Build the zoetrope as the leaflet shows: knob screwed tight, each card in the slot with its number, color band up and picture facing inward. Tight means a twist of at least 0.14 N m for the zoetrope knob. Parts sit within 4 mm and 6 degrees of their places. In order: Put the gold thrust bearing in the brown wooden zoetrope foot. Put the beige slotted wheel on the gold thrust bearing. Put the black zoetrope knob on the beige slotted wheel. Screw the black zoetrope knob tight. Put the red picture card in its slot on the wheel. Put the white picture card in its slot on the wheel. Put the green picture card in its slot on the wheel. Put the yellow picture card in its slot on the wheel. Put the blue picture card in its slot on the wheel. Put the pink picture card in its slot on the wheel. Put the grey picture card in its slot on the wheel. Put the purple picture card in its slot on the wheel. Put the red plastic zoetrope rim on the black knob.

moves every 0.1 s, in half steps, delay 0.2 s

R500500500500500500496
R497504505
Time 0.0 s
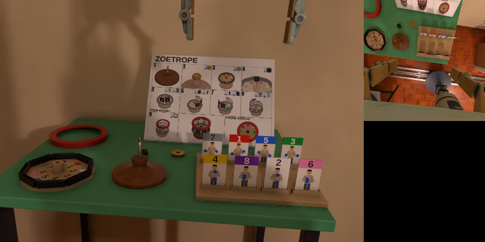C517 R528511402500600500600500492176e569344328

R495510513500500500485
R489522526
R482530539500500500483
R474542553
R469552562502500501478
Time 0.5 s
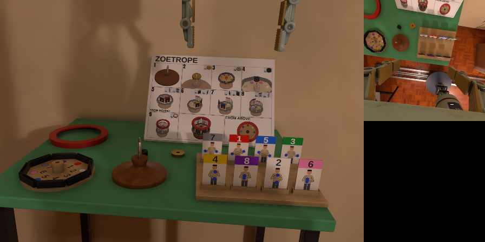C517 R527514406500600499600500492158e567346331

R468560568
R467562570502500501477
R467560572
R465558571503500503478
R465556571
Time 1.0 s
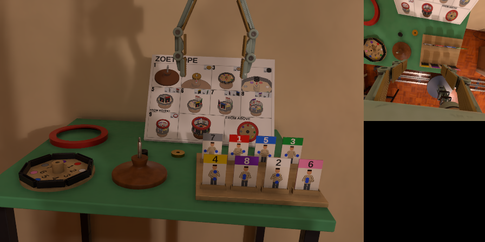C517 R517531426501600498600498492115e556363354

R466558574506500502478
R466558574
R467556572505500503479
R467558572
R468560568505500503487
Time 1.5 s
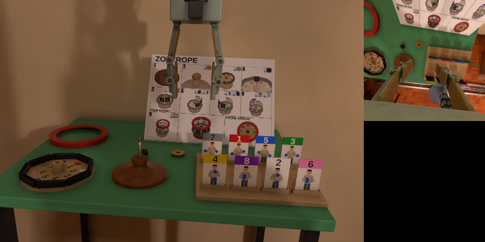C517 R508546446501600498600499492075e548381371

R473564557
R481566543506500502500
R487570528
R491574512
R497568503
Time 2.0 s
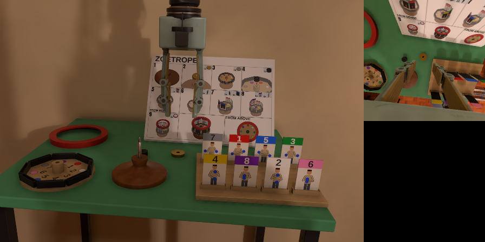C517 R502561459501600498600499492062e543397382

R498558501504500501497
R500542500
R500530500
R500514500
hold
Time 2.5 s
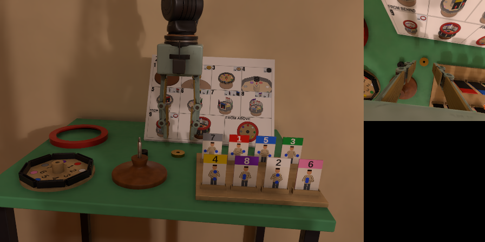C517 R501578460501600499600499492059e539408388

hold
R500500500
hold
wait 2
R498506499
R498512499
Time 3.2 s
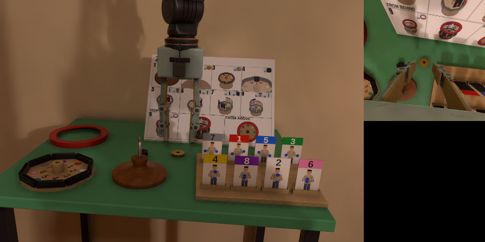C517 R501578460500600500600500492059e539408388

R498526499
R500536500500500500497
R499542502
R499538502
R500528500
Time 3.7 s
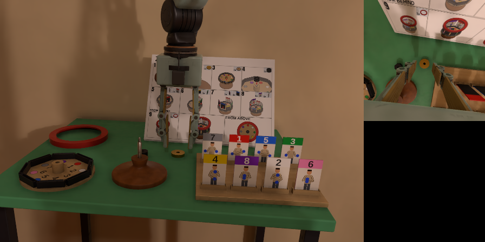C517 R501586460501600499600499492056e537414390

R500518500
hold
hold
R500500500
hold
R500500500500500500478
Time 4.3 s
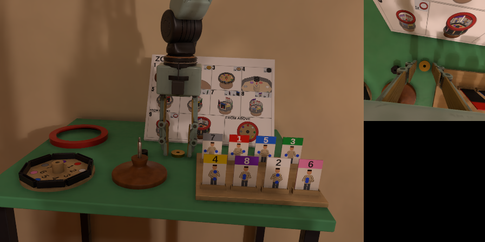C517 R501590460500600500600499492056e537417392

hold
R500500500
hold
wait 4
R500494500
R499484498
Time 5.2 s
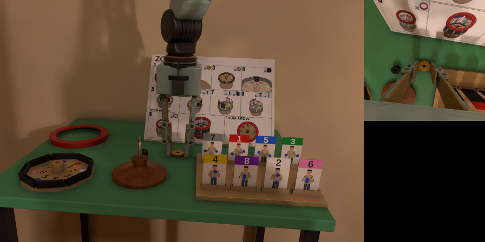C517 R501590460500600500600499492038e537417392

R497468497
R493454496
R487442486
R479436476
R470436463
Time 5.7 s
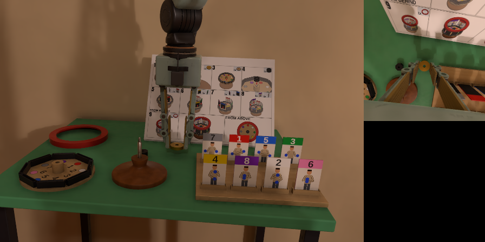C517 R500582459500600500600500492038e537412389

R463442453498500499500
R458444446
R459444442
R459450442
R461460442
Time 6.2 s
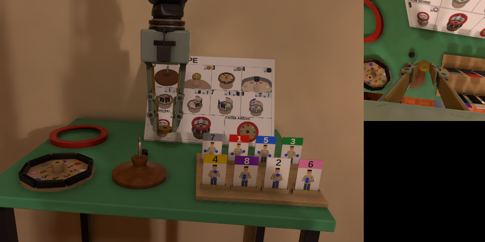C517 R489564446500600501600500492038e533395375

R462472447
R466484448
R471496451
R476504459
R483512469
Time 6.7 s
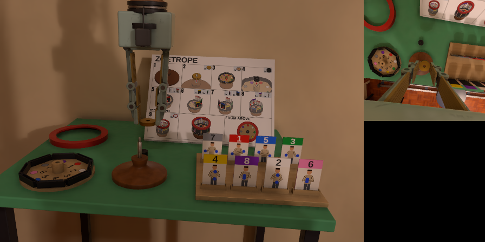C517 R481557432500600501600500492038e529388366

R489514479
R494516490
R497518497
R498514499
R498508501
